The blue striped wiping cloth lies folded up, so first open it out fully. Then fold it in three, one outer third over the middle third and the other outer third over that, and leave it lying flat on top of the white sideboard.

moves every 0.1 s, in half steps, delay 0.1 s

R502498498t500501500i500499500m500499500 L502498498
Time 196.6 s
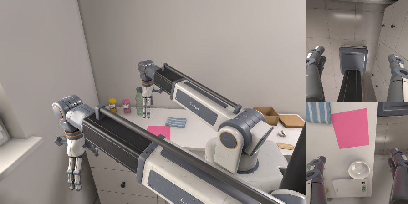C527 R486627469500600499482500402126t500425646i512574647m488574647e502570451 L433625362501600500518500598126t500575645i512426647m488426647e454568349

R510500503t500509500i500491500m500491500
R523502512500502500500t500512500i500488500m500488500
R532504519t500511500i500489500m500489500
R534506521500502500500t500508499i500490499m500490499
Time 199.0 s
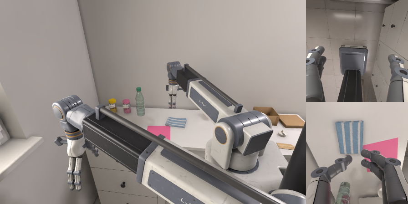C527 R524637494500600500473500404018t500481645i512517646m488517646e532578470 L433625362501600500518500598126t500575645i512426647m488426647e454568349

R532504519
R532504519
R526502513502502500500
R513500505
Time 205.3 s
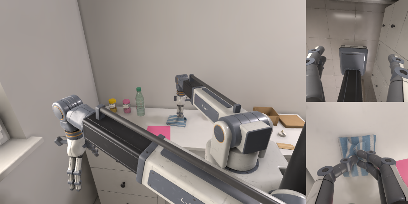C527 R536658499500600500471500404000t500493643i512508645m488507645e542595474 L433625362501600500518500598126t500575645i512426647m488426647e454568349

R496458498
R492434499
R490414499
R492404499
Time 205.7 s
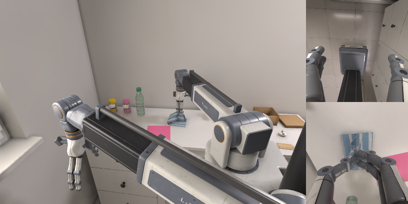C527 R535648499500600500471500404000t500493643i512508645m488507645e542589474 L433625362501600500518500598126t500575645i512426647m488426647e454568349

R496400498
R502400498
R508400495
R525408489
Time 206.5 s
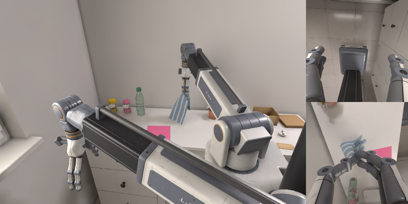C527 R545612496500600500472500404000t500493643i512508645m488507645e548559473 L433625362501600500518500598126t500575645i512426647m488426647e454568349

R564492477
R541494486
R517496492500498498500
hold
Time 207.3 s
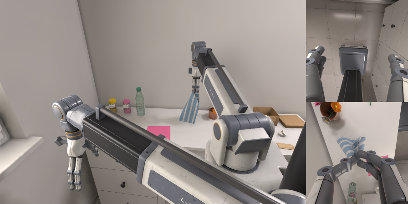C527 R556611492500600500474500403000t500493643i512508645m488507645e559557468 L433625362501600500518500598126t500575645i512426647m488426647e454568349

hold
hold
hold
hold
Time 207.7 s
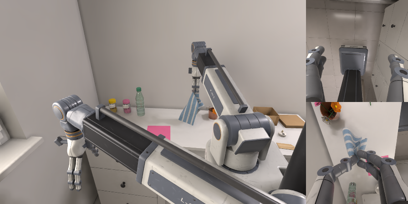C527 R556611492500600500474500403000t500493643i512508645m488507645e559557468 L433625362501600500518500598126t500575645i512426647m488426647e454568349

hold
hold
hold
hold
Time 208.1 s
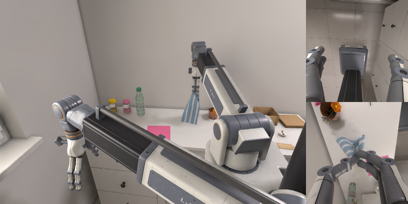C527 R556611492500600500474500403000t500493643i512508645m488507645e559557468 L433625362501600500518500598126t500575645i512426647m488426647e454568349

hold
hold
hold
hold
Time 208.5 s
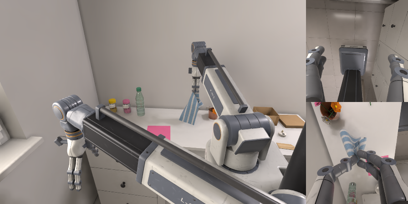C527 R556611492500600500474500403000t500493643i512508645m488507645e559557468 L433625362501600500518500598126t500575645i512426647m488426647e454568349

hold
hold
hold
hold
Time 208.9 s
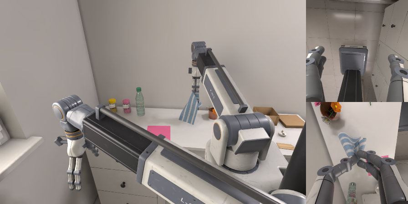C527 R556611492500600500474500403000t500493643i512508645m488507645e559557468 L433625362501600500518500598126t500575645i512426647m488426647e454568349

hold
hold
hold
hold
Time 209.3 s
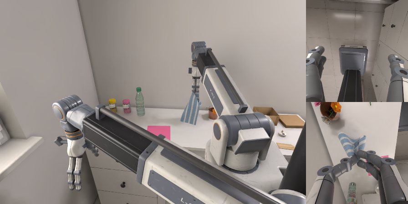C527 R556611492500600500474500403000t500493643i512508645m488507645e559557468 L433625362501600500518500598126t500575645i512426647m488426647e454568349

hold
hold
hold
hold
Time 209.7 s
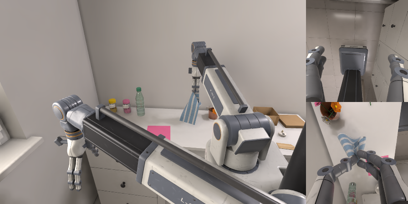C527 R556611492500600500474500403000t500493643i512508645m488507645e559557468 L433625362501600500518500598126t500575645i512426647m488426647e454568349

hold
hold
hold
hold
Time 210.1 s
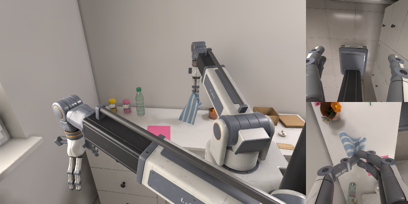C527 R556611492500600500474500403000t500493643i512508645m488507645e559557468 L433625362501600500518500598126t500575645i512426647m488426647e454568349

hold
L511492527506498497500
L522488558513496493500
L532484579519494488500
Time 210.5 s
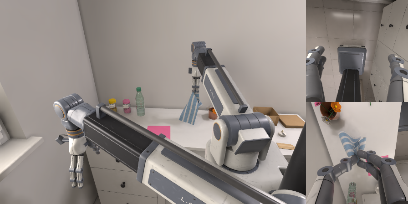C527 R556611492500600500474500403000t500493643i512508645m488507645e559557468 L435624367502600502517497598126t500575645i512426647m488426647e454567350

L535482589521492486500
L538482595521492486500
L538482597521492486500
L538482595523492486500
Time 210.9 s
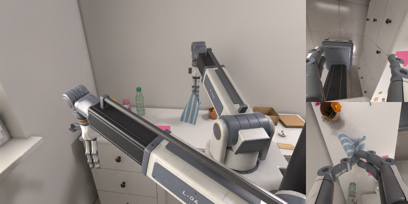C527 R556611492500600500474500403000t500493643i512508645m488507645e559557468 L444620389512597518510480598126t500575645i512426647m488426647e456565362

L538482595523494486500
L538482595521494486500
L538482593520494484500
L538482595522492484500
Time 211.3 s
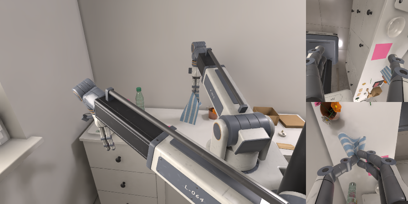C527 R556611492500600500474500403000t500493643i512508645m488507645e559557468 L452617410522592533502465594126t500575645i512426647m488426647e457565373

L536484593520492484500
L533484583519494486500
L527486568515496488500
L516490537509498493500
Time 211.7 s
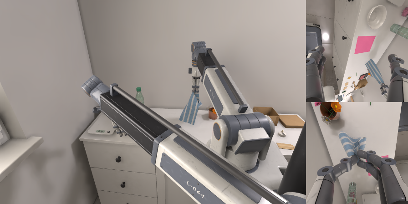C527 R556611492500600500474500403000t500493643i512508645m488507645e559557468 L458614427528585545494455589126t500575645i512426647m488426647e458566381

hold
L502498498
hold
hold
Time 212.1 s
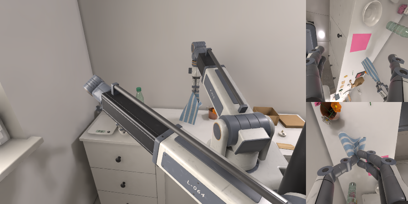C527 R556611492500600500474500403000t500493643i512508645m488507645e559557468 L460614430530583547493453588126t500575645i512426647m488426647e459566383

L500496498
L500494496
hold
L500494496
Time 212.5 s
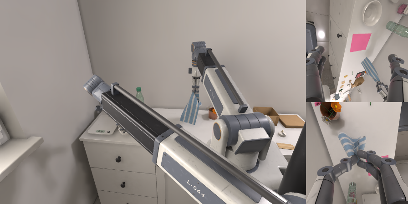C527 R556611492500600500474500403000t500493643i512508645m488507645e559557468 L460613430530583547493453588126t500575645i512426647m488426647e459566383

hold
hold
L502498498
R510492495500500498500
R531482491499500494500
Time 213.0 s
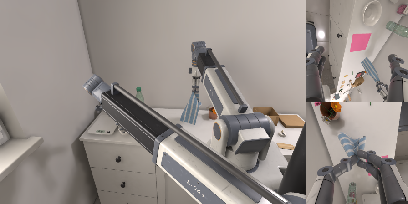C527 R557611492501600500474500403000t500493643i512508645m488507645e559557468 L460613430530583547493453588126t500575645i512426647m488426647e459566383

R533486491499500486500
R510510497498502478500
R479536506497500472500
R455552515497500472500
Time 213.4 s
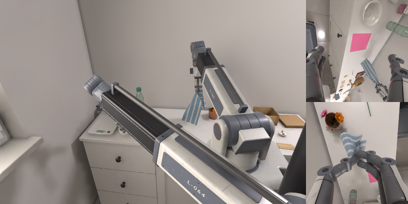C527 R560611491512599499474502404000t500493643i512508645m488507645e558557468 L460613430530583547493453588126t500575645i512426647m488426647e459566383

R444560518495500474500
R440562518498500476500
R440560518498500478500
R441558516498500480500
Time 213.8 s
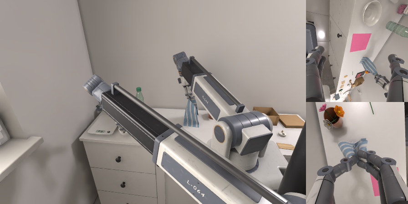C527 R549625495531595496475504403000t500493643i512508645m488507645e540569473 L460613430530583547493453588126t500575645i512426647m488426647e459566383

R443556516498500480500
R445554516498500482500
R446552518498500482500
R446554518498500482500
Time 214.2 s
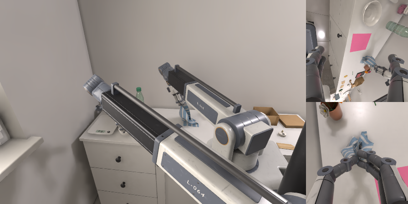C527 R537637499545589494475506403000t500493643i512508645m488507645e522582479 L460613430530583547493453588126t500575645i512426647m488426647e459566383

R445552516498500482500
R449550513500500484500
R455548513501500486500
R459546510499500488500
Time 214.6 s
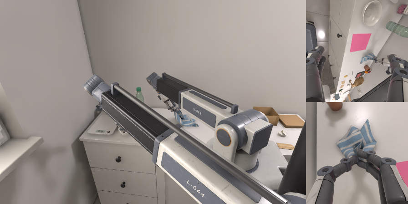C527 R525650504557582493476508403000t500493643i512508645m488507645e503598486 L460613430530583547493453588126t500575645i512426647m488426647e459566383

R459544510499500490500
R461544510499500490500
R463544510499500490500
R465542510499500490500
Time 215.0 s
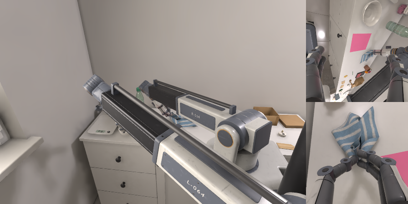C527 R516660506564577492477509403000t500493643i512508645m488507645e491609490 L460613430530583547493453588126t500575645i512426647m488426647e459566383

R470532505
R486514501500500498500
R498500498
hold
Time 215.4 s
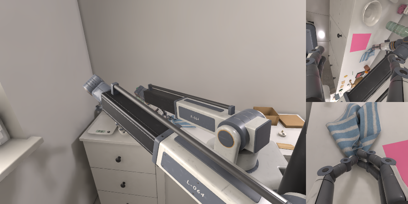C527 R512665507566575491477509403000t500493643i512508645m488507645e486614492 L460613430530583547493453588126t500575645i512426647m488426647e459566383

hold
hold
hold
R502494500
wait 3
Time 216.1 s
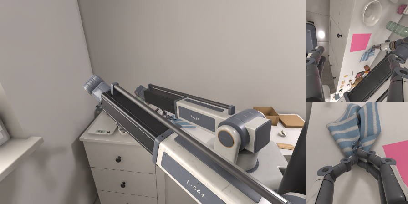C527 R513665507566575491477509403000t500493643i512508645m488507645e486614492 L460613430530583547493453588126t500575645i512426647m488426647e459566383

R508468501501500508500
R517436504504500518500
R525408506505500526500
R527394507503498532500
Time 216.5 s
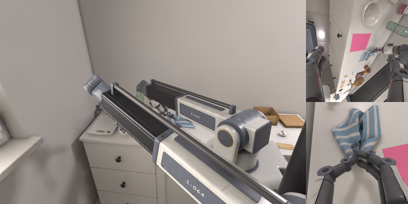C527 R514657508559580493476509403000t500493643i512508645m488507645e490607492 L460613430530583547493453588126t500575645i512426647m488426647e459566383

R531388507503498534500
R533388505503500534500
R534388499503500534500
R536388494505500534500
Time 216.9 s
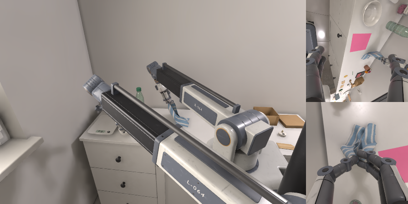C527 R521631510535594496475505403000t500493643i512508645m488507645e511575490 L460613430530583547493453588126t500575645i512426647m488426647e459566383

R539390488505500532500
R541392484503500532500
R546396477503502530500
R553404472503502528500
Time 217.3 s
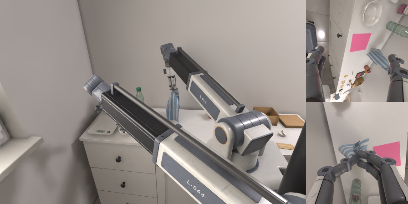C527 R527611508514599498474502403000t500493643i512508645m488507645e525559486 L460613430530583547493453588126t500575645i512426647m488426647e459566383

R565426463506502521500
R572448456508504515500
R575470450507506509500
R577486446506506503500
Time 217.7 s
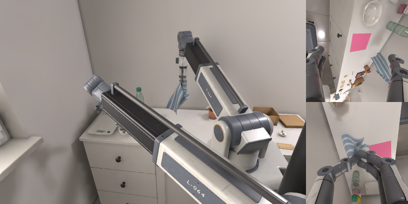C527 R543597499499600504471503404000t500493643i512508645m488507645e548545474 L460613430530583547493453588126t500575645i512426647m488426647e459566383

R577494444508508501500
R579496446508508499500
R579494446506506499500
R577494446506506497500
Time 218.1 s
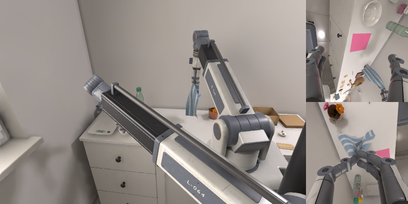C527 R557596489499600509466508406000t500493643i512508645m488507645e559546463 L460613430530583547493453588126t500575645i512426647m488426647e459566383

R571496450508506497500
R560498458506506497500
R536496474
R513496489
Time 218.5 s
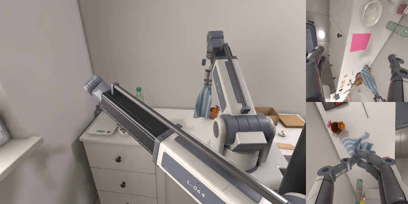C527 R572596480500599514462513408000t500493643i512508645m488507645e571547449 L460613430530583547493453588126t500575645i512426647m488426647e459566383

hold
hold
hold
R500498498
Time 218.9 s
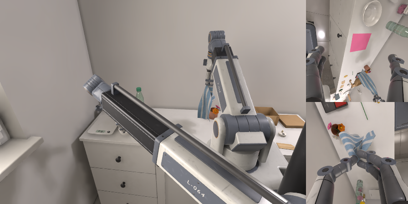C527 R572596479500599513463513408000t500493643i512508645m488507645e571547449 L460613430530583547493453588126t500575645i512426647m488426647e459566383

hold
R500500498
hold
hold
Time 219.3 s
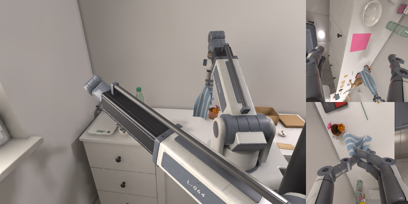C527 R572596479500599513463513408000t500493643i512508645m488507645e571547449 L460613430530583547493453588126t500575645i512426647m488426647e459566383

hold
hold
hold
hold
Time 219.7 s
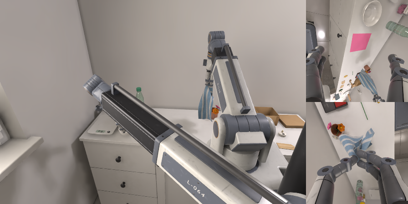C527 R572596479500599513463513408000t500493643i512508645m488507645e571547449 L460613430530583547493453588126t500575645i512426647m488426647e459566383

hold
hold
hold
hold
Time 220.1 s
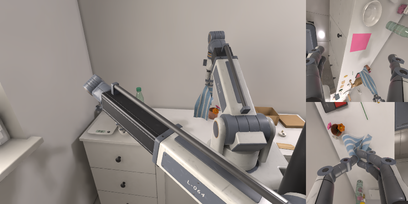C527 R572596479500599513463513408000t500493643i512508645m488507645e571547449 L460613430530583547493453588126t500575645i512426647m488426647e459566383

hold
hold
hold
hold
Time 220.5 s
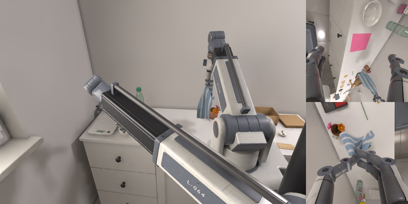C527 R572596479500599513463513408000t500493643i512508645m488507645e571547449 L460613430530583547493453588126t500575645i512426647m488426647e459566383

hold
hold
hold
hold
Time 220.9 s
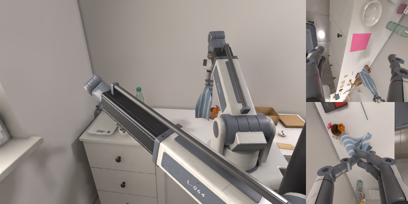C527 R572596479500599513463513408000t500493643i512508645m488507645e571547449 L460613430530583547493453588126t500575645i512426647m488426647e459566383

hold
hold
hold
hold
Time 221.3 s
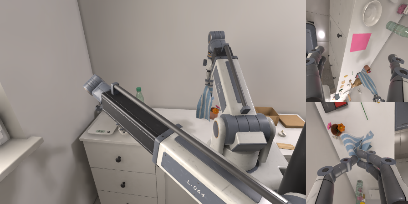C527 R572596479500599513463513408000t500493643i512508645m488507645e571547449 L460613430530583547493453588126t500575645i512426647m488426647e459566383

hold
hold
hold
hold
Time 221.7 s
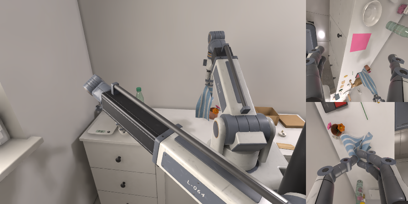C527 R572596479500599513463513408000t500493643i512508645m488507645e571547449 L460613430530583547493453588126t500575645i512426647m488426647e459566383

hold
hold
hold
hold
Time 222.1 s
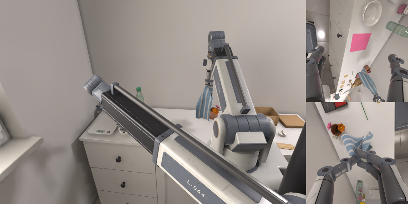C527 R572596479500599513463513408000t500493643i512508645m488507645e571547449 L460613430530583547493453588126t500575645i512426647m488426647e459566383

hold
hold
hold
hold
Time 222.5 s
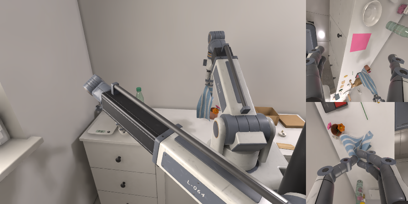C527 R572596479500599513463513408000t500493643i512508645m488507645e571547449 L460613430530583547493453588126t500575645i512426647m488426647e459566383

hold
hold
hold
hold
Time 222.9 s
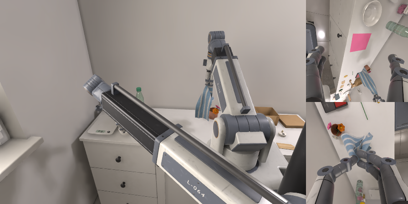C527 R572596479500599513463513408000t500493643i512508645m488507645e571547449 L460613430530583547493453588126t500575645i512426647m488426647e459566383

hold
hold
hold
hold
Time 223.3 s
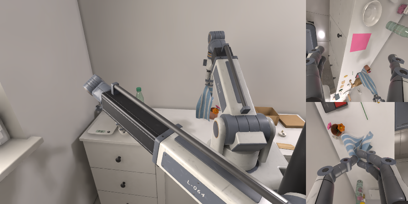C527 R572596479500599513463513408000t500493643i512508645m488507645e571547449 L460613430530583547493453588126t500575645i512426647m488426647e459566383

hold
hold
hold
hold
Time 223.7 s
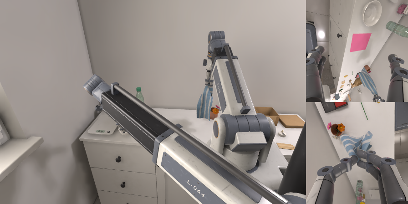C527 R572596479500599513463513408000t500493643i512508645m488507645e571547449 L460613430530583547493453588126t500575645i512426647m488426647e459566383

hold
hold
hold
hold
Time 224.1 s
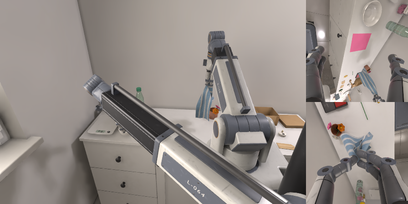C527 R572596479500599513463513408000t500493643i512508645m488507645e571547449 L460613430530583547493453588126t500575645i512426647m488426647e459566383

hold
hold
hold
hold
hold
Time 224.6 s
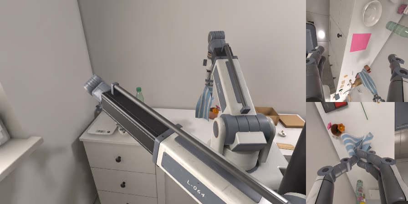C527 R572596479500599513463513408000t500493643i512508645m488507645e571547449 L460613430530583547493453588126t500575645i512426647m488426647e459566383

hold
hold
hold
hold
